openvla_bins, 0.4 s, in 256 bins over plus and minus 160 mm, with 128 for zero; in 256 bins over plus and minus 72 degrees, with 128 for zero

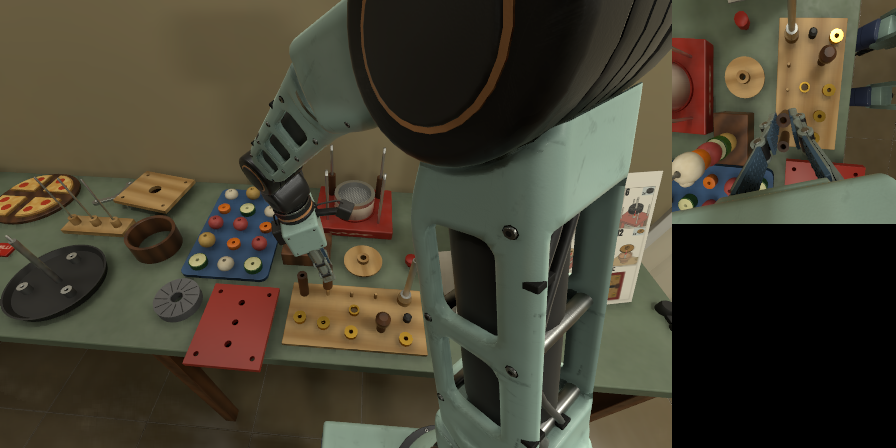R -21 92 637, 25 63 74, 22 70 -68, 20. Base. Head 4 46. Camera 637, 0 -69 -72

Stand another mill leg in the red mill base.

128 96 114 128 119 119 18 128 128 128 128 128
